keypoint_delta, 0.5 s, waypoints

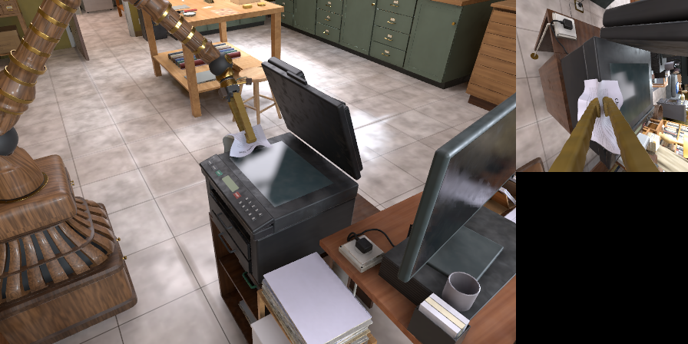R -55 729 1230, 34 73 -60, 37 -69 -63, 3. Camera 1585, -2 59 81, 100 3 0

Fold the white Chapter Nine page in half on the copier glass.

R493486512503495497499501502
